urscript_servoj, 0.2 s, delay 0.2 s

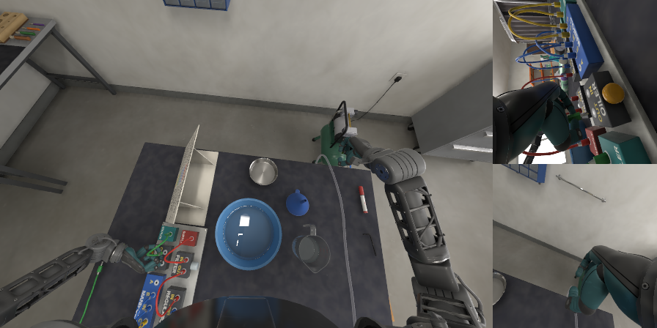R joints -7 45 6 127 34 -78 39, 469 -348 290, 4 16 -99, 97 -24 0, 12, tips 17 28 107, 17 66 107, 7 44 74, -10 41 66. L joints -56 74 -7 98 -45 68 -35, 119 344 88, 35 -77 -53, 91 41 0, 1, tips 17 -34 106, 19 -57 107, 6 -45 63, -10 -43 56. Torso joints 467. Base. Head 0 69. Camera 216 0 855, 36 0 -93, 0 -100 0
servoj([-0.1187, 0.7803, 0.1027, 2.2242, 0.6008, -1.3649, 0.6868]) # right
rq_move(223) # right
set_thumb([0.017, 0.028, 0.107]) # right
set_index([0.017, 0.066, 0.107]) # right
set_middle([0.007, 0.044, 0.074]) # right
set_ring([-0.010, 0.041, 0.066]) # right
servoj([-0.9713, 1.2880, -0.1137, 1.7087, -0.7854, 1.1942, -0.6079]) # left
rq_move(251) # left
set_thumb([0.017, -0.034, 0.106]) # left
set_index([0.019, -0.057, 0.107]) # left
set_middle([0.006, -0.045, 0.063]) # left
set_ring([-0.010, -0.043, 0.056]) # left
set_torso([0.467])
set_base([0.000, 0.000, 0.0000])
set_head([0.0004, 1.1998])

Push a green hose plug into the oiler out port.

rq_move(224) # right
set_ring([-0.010, 0.041, 0.065]) # right
servoj([-0.9251, 1.2577, -0.1501, 1.7096, -0.8180, 1.1899, -0.5878]) # left
rq_move(255) # left
set_thumb([0.020, -0.051, 0.097]) # left
set_index([0.022, -0.041, 0.098]) # left
set_middle([0.007, -0.045, 0.063]) # left
set_base([0.000, 0.000, 0.0005])
